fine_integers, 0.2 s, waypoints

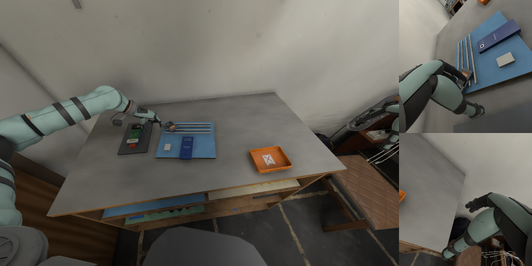R 460 -428 217, 0 0 -100, 100 0 0, 81, tips 13 -10 103, 18 89 104, 3 90 105. L 526 292 72, -1 0 -100, -52 85 0, 39, tips 13 -5 105, 12 -75 106, 5 -37 62. Base. Head 8 41. Camera 145 12 508, 65 11 -75, 15 -99 -2
46038,-42841,21740,22192,22195,38,8060,1261,-1034,10330,1783,8898,10428,339,8962,10528,52601,29196,7247,8451,-30200,-41,3876,1308,-450,10505,1242,-7501,10567,540,-3670,6221,0,0,0,1481,7181

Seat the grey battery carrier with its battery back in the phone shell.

46025,-42846,21737,22195,22201,39,8060,1258,-1031,10331,1785,8896,10429,337,8960,10529,55034,26453,7233,10938,-29422,-41,3907,1309,-418,10503,1245,-7522,10566,541,-3668,6192,0,-7,-4,1474,7180
